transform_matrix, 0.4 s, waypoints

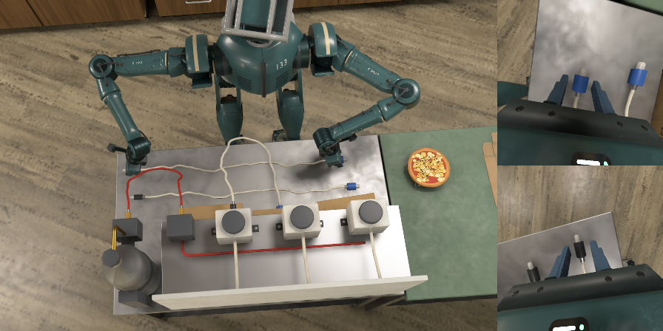R 311 -518 29, -3 -38 -93, -100 7 0, 37. L 355 259 28, 2 38 -93, 100 -5 0, 44. Base. Camera 1005 -98 1804, -35 1 -94, 10 100 -2
right matrix: -0.062 -0.998 -0.029 0.311 -0.924 0.069 -0.375 -0.518 0.376 0.004 -0.926 0.029; gripper: 0.037
left matrix: 0.051 0.998 0.019 0.355 0.925 -0.055 0.377 0.259 0.377 -0.002 -0.926 0.028; gripper: 0.044
base: 0.000 0.000 0.000

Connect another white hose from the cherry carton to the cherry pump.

right matrix: -0.056 -0.998 -0.026 0.313 -0.925 0.062 -0.376 -0.518 0.377 0.003 -0.926 0.016
left matrix: 0.054 0.998 0.016 0.356 0.927 -0.056 0.371 0.259 0.371 -0.005 -0.929 0.015
